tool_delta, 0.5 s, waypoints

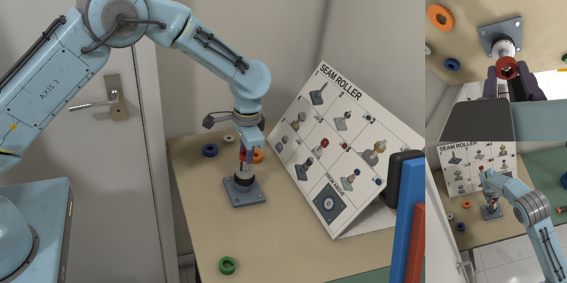R 81 532 685, 0 100 0, 24 0 -97, 34. Base. Camera 668, 0 60 80, 100 0 0

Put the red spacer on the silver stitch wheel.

R500500505500500500466 B500500500
